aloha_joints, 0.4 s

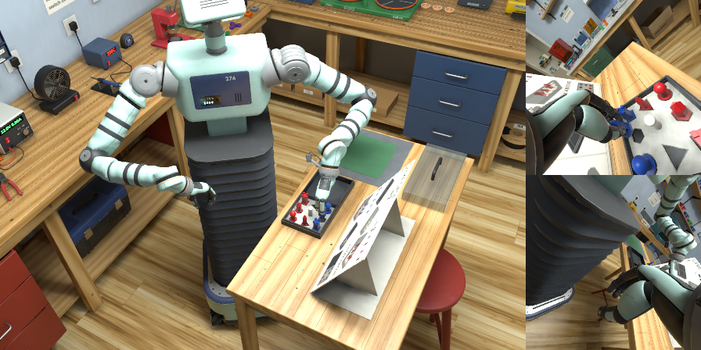R joints 36 48 -49 118 113 -88 -29, 299 -103 113, 0 0 -100, -43 90 0, 26, tips 12 20 104, 18 58 105, 3 59 106. L joints -5 57 -17 128 57 -67 37, 346 284 78, 0 1 -100, -93 38 0, 9, tips 12 -29 105, 18 -48 106, 3 -52 105. Torso joints 351. Base. Camera 1460 57 1320, -72 3 -69, 10 99 -6
[-0.090, 1.003, -0.292, 2.229, 0.993, -1.173, 0.653, 0.11, 0.012, -0.029, 0.105, 0.018, -0.048, 0.106, 0.003, -0.052, 0.105, 0.627, 0.837, -0.848, 2.057, 1.967, -1.542, -0.499, 0.33, 0.012, 0.020, 0.104, 0.018, 0.058, 0.105, 0.003, 0.059, 0.106, 0.351, 0.000, 0.000, 0.000]

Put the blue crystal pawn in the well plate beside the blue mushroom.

[-0.085, 0.996, -0.300, 2.214, 0.995, -1.158, 0.636, 0.00, 0.013, -0.038, 0.102, 0.018, -0.043, 0.104, 0.003, -0.048, 0.104, 0.627, 0.837, -0.848, 2.055, 1.967, -1.542, -0.501, 0.33, 0.013, 0.020, 0.104, 0.018, 0.058, 0.106, 0.003, 0.059, 0.106, 0.351, 0.000, 0.000, 0.000]
